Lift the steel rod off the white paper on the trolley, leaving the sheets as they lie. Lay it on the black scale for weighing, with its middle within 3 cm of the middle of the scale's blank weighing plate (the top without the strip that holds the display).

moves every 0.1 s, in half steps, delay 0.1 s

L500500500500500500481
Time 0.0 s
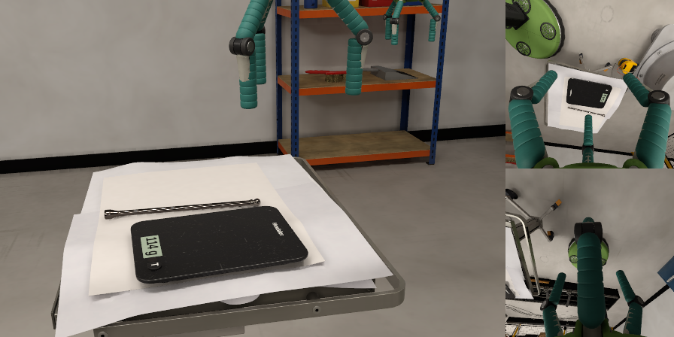C520 R583539563500600500558500582102e651491549 L508527372500600500442500418102e560478326

L494514506500502500500
L485536514500506500463
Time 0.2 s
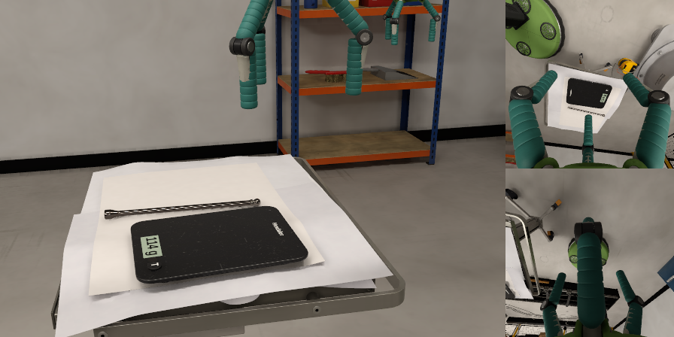C520 R583539563500600500558500582102e651491549 L508527372500600500442500418098e560478326

L474564531500508500500
L464586547500510500500
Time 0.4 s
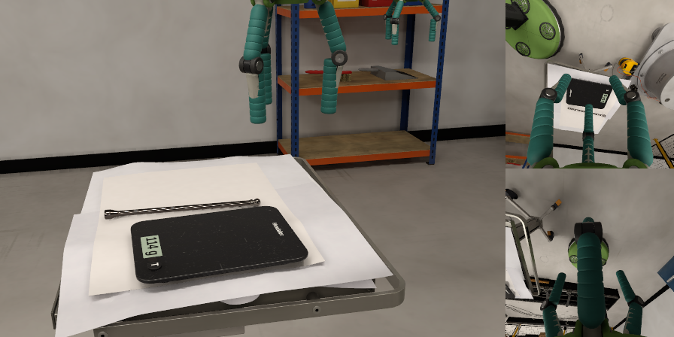C520 R584539563500600500558500582102e651491549 L507530373500600500441500419064e559480326

L467580545500508500500e441584519
L479552530e459586510
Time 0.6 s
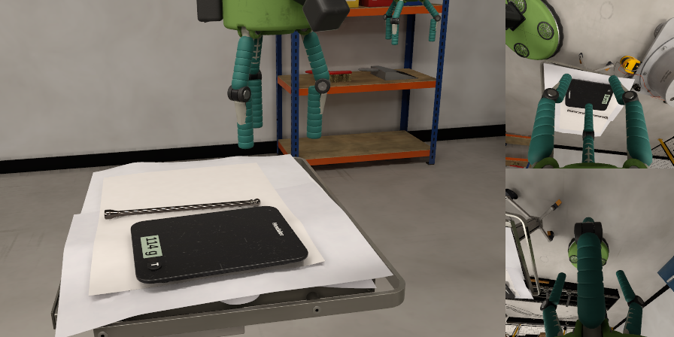C520 R583539563500600500558500582102e651491549 L503537377500600500438500421065e554484327

Le475568506
Le487552501
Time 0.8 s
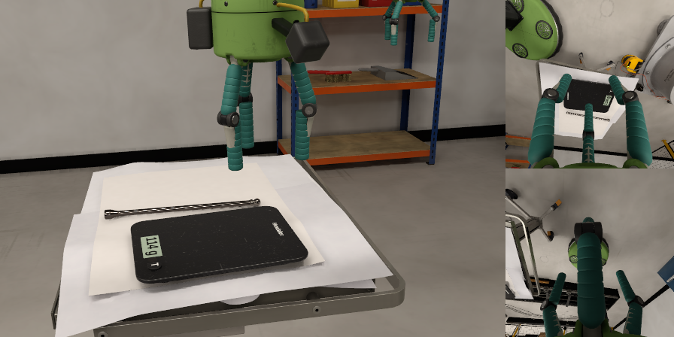C520 R583539563500600500558500582102e651491549 L502541379501600500438500422065e550492329

hold
Le493524500
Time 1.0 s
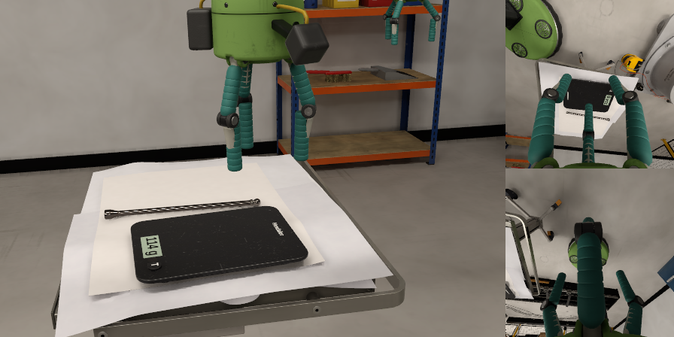C520 R583539563500600500558500582102e651491549 L502541379500600500438500422065e549496329

hold
hold
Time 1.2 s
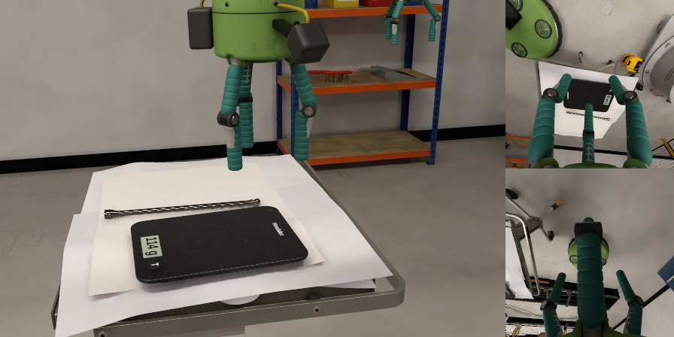C520 R583539563500600500558500581102e651491549 L502541380500600500438500422065e548498329

Le497508499
hold
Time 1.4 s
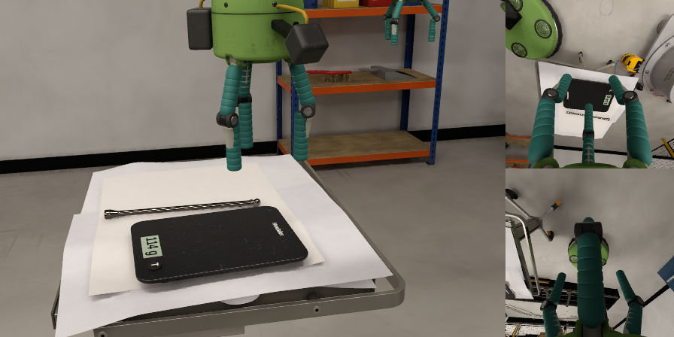C520 R583539563500600500558500581102e651491549 L502541379500600500438500422065e548499329

hold
hold
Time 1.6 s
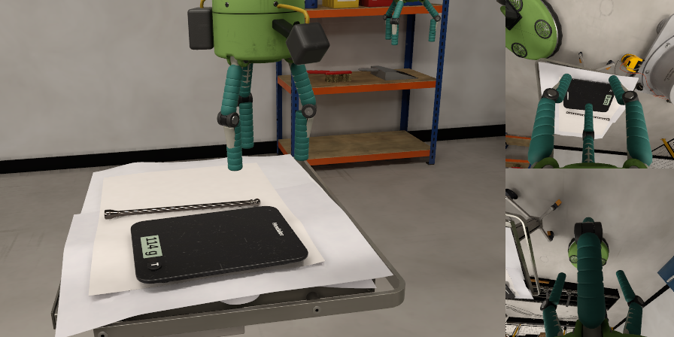C520 R583539563500600500558500581102e651491549 L502541379500600500437500422065e548500329

hold
Le497502499
hold
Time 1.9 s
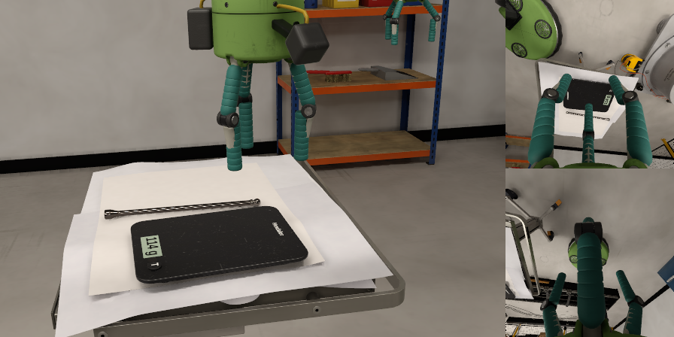C520 R583539563500600500558500581102e651491549 L502541379500600500438500422065e548500329

L500500500500500500481e497502499
L490518518500502500500e486516511
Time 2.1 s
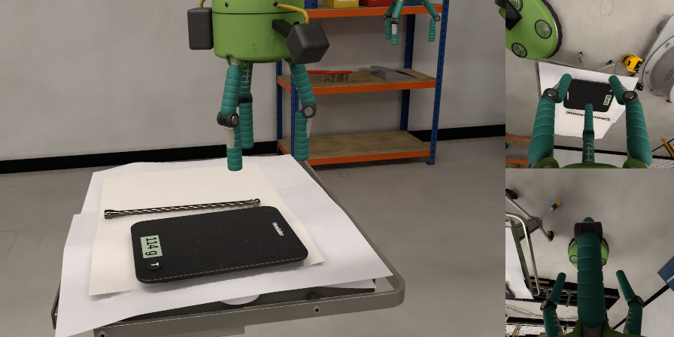C520 R583539563500600500558500581102e651491549 L502541379500600500437500422065e548500329

L476548544500506500500
L464572573500508500500e445570554
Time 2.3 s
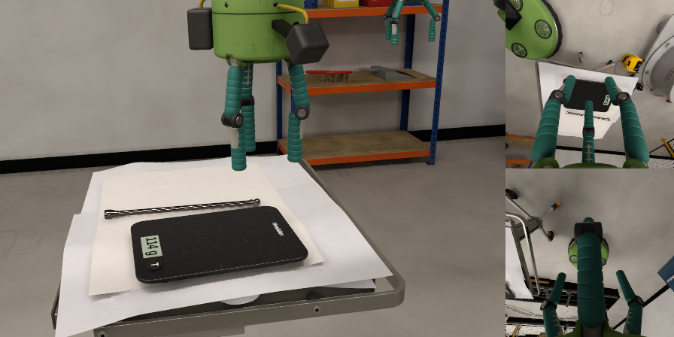C520 R583539563500600500558500582102e651491549 L501542380500600500437500422046e547501330

L457582592500510500500e439554565
L453574601500510500500e438514570
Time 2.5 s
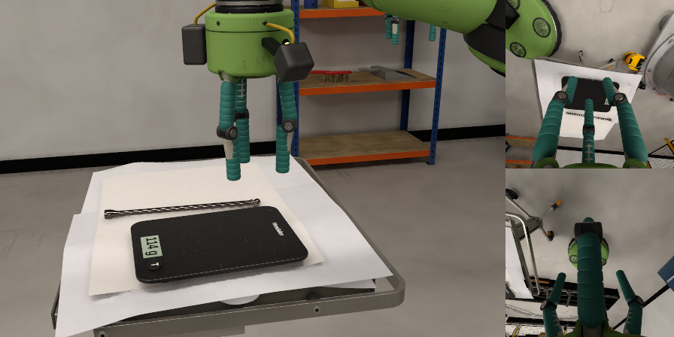C520 R584539563500600500558500582102e651491549 L499547385500600500436500423046e543507334

L456566606498512501500
L459560610499510503500
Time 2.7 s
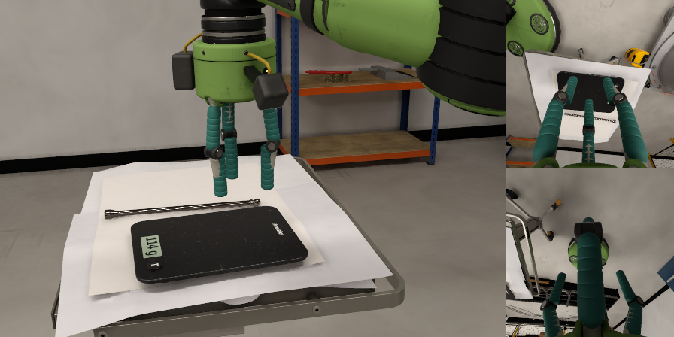C520 R583539563500600500558500582102e651491549 L495554393501600500433501425046e538510339

L459558614501510502500
L458554617501510502500
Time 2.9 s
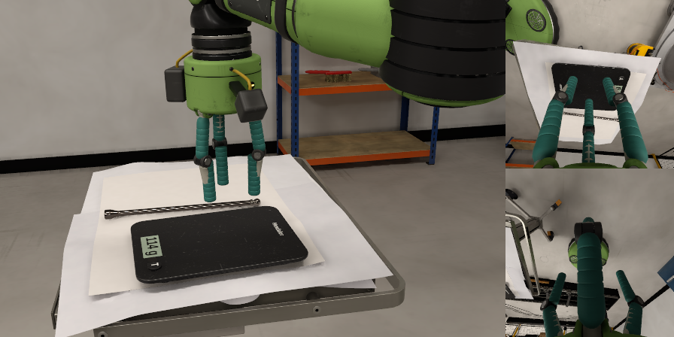C520 R583539563500600500558500581102e651491549 L491559402501600500431500428046e532511347

L459550619501510502500
L461546620501510502500
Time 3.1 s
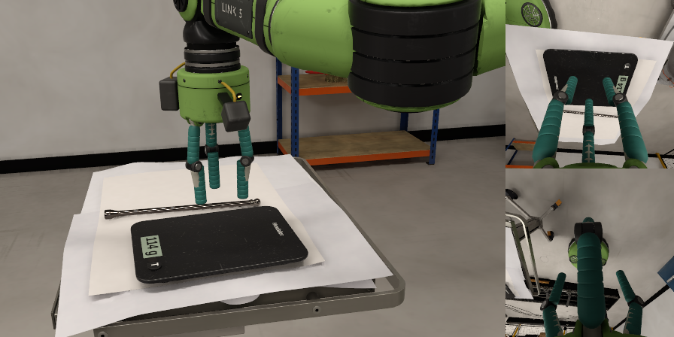C520 R583539563500600500558500581102e651491549 L488564412501600500429500430046e528514355

L462542622501510502500
L462540622501510502500
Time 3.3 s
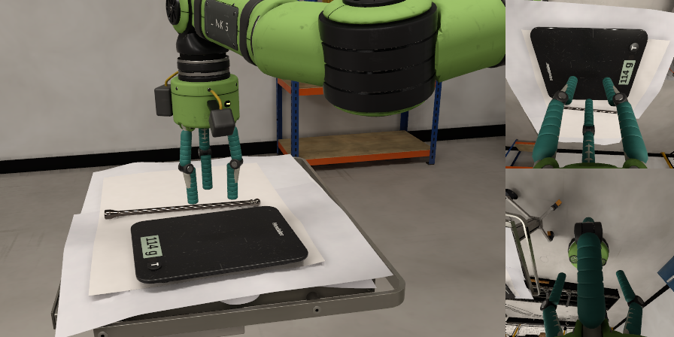C520 R583539563500600500558500582102e651491549 L484568422500600500427500432046e525517365

L464540622500510500500
L467538611501510502500
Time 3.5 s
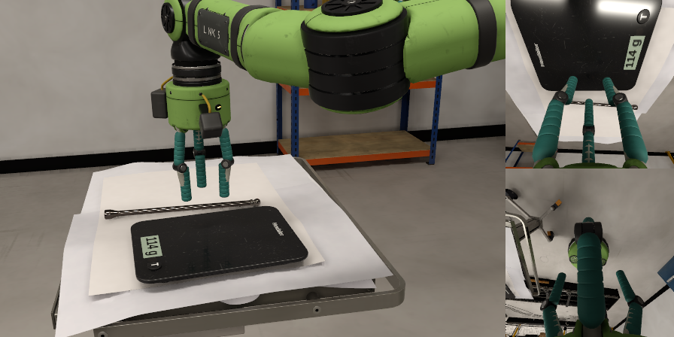C520 R583539563500600500558500581102e651491549 L481571432500600500425500434046e523519376

L472534597501510502500
L479528571501508502500
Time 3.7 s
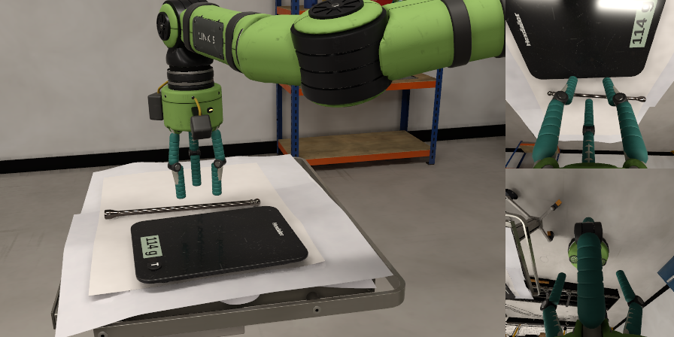C520 R583539563500600500558500582102e651491549 L478574442501600499423500436046e522519388

L485520547
L491514527
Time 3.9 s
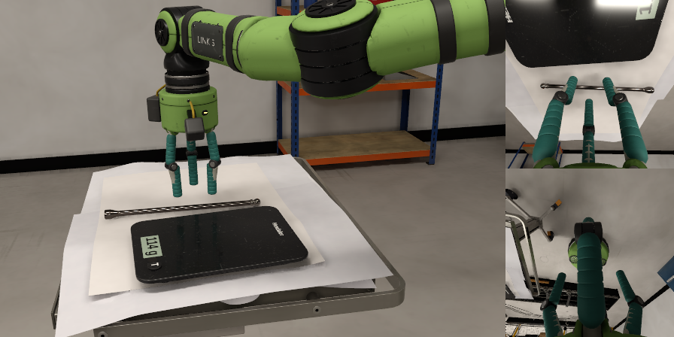C520 R583539563500600500558500582102e651491549 L476577449500600499421500439046e522520397

hold
L498504504
